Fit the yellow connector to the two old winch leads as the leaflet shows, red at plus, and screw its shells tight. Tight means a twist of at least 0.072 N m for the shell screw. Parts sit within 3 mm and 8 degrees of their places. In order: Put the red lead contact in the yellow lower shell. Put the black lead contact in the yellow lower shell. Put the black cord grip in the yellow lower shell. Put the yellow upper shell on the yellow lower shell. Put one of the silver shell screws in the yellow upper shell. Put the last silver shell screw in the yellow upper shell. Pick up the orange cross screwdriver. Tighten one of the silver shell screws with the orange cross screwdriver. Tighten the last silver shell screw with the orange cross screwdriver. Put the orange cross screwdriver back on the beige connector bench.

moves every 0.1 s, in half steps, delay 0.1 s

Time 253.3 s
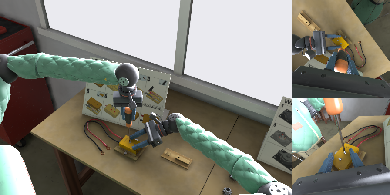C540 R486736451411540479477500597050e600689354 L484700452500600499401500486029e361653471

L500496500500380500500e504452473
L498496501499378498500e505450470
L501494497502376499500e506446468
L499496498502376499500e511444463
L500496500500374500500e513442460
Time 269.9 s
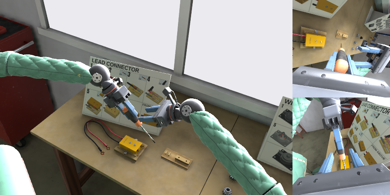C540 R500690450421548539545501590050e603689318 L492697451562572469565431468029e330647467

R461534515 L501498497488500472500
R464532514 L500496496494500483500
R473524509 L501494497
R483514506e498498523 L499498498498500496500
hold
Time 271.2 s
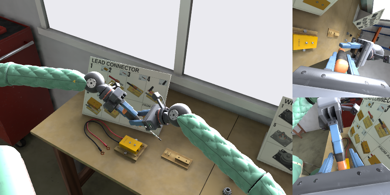C540 R490700455421548539544501590050e602684326 L493697451576553463547415477029e323665473

R496498497500500500460
R498498501502500499490
R498498501502500499490
R498496501500500500490
hold
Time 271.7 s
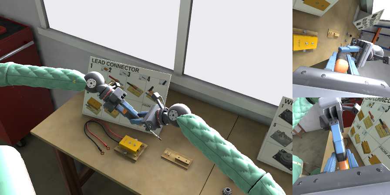C540 R490700455421548539544501590032e602685326 L493697452577553463547415476029e323664473

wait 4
L497496499500500500500
hold
R499498498
hold
hold
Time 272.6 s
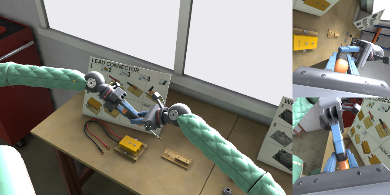C540 R490700455421548538544501590032e602684326 L493697452576553463548415477029e323664473

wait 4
L497496499500500500525
hold
hold
L496498497
hold
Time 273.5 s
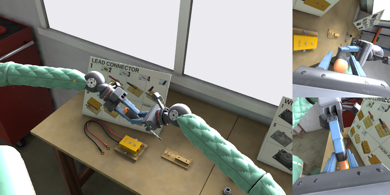C540 R490700455421548539544501590032e602685326 L493697452576553463548415477054e323664473

hold
L491494500
L481488503500502500500
R499496498 L462474513
R504498500499502498500 L443458524
R519502502498502496500 L430450531
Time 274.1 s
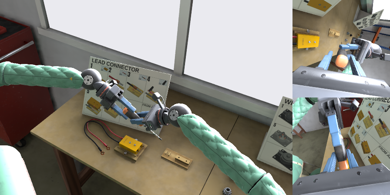C540 R490700455421548538544501590032e602685326 L489695453576553463548415476054e319665473

R536506504497502495500 L429452531
R555508511496502491500 L437466527
R566512516495502489500 L449482523
R584516520494504487500 L453494522
R603522518492504484500 L451496522
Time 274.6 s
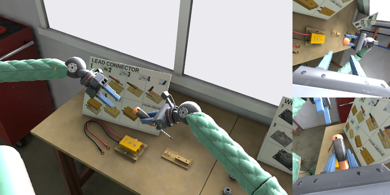C540 R503703458425554538546501589032e603687323 L472686461576553463548415476054e305667469

R614524517491504482500e503516492 L446494523
R617524519491506482500e502512499 L445494523e464520491
R620528525491506482500e502504508 L448496522e467518492
R616524531491506482500e500490518 L457498517e475516495
R607524540491506482500 L468502512e485518496
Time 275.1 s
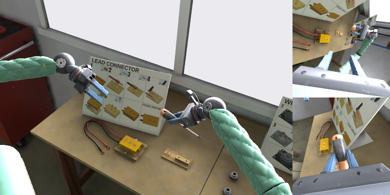C540 R531709463434565537550501587032e603691320 L461685467576553463548415476054e294671466

R593522552492504484500 L479500508e493514499
R575520565493504486500 L488498504e502508504
R559518582493504486500
R542518597493504486500
R526514610494504487500
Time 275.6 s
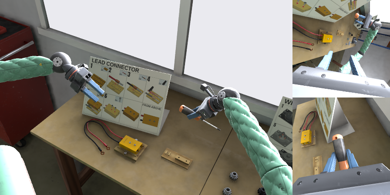C540 R556717480445577533553501585032e602683331 L456686469576553463548415476054e290673464

R511514615495504489500
R503516622497504490500e458456635
R490518619498504492500e454470635
R476522608498504492500e453480629
R456526596499502494500
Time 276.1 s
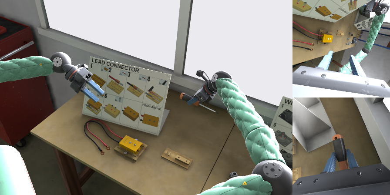C540 R559722507451582531555502583032e593670360 L456686470576553463548415476054e290673464

R439528584500502496500
R429530572500502496500
R425530556
R429528540
R431528532
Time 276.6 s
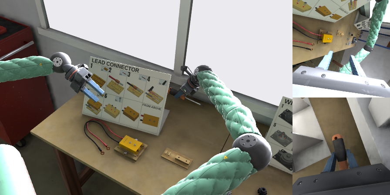C540 R544731529455584530557501582032e583666382 L456686469576553463548415476054e290673464

R440526528
R447530524
R460534522
R466538522
R474536520
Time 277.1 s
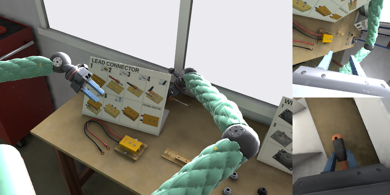C540 R531740536455584530556500583032e578667392 L456686469576553463548415476054e291673464

R479532513
R487520509
R489514505
R492508502
R494504501
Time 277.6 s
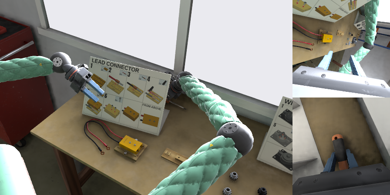C540 R527747539455584530557500582032e575670398 L456686469576553463548415476054e291673464

R495504503
hold
hold
hold
R495502503502500499520
R495500503
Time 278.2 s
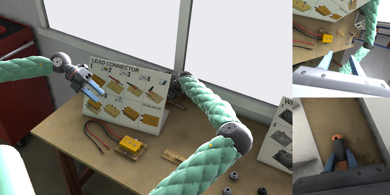C540 R527747539455584530556501583032e575670398 L456686469576553463548415476054e291673465

R494498501
hold
R497490495
R505480493
R520460486e506506495
